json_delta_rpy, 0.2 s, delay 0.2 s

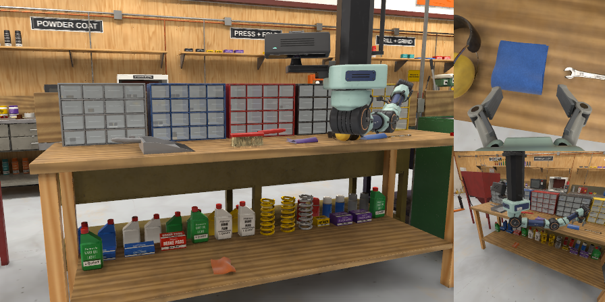R -346 -573 962, 24 -42 -87, -87 -50 1, 96. Base. Camera 410 1294 1132, 3 -99 -15, -100 -3 -1

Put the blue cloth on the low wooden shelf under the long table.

{"arm": {"position": {"x": 12.0, "y": -10.1, "z": -19.2}, "rotation": {"roll": 1.6, "pitch": -1.1, "yaw": 1.3}}}
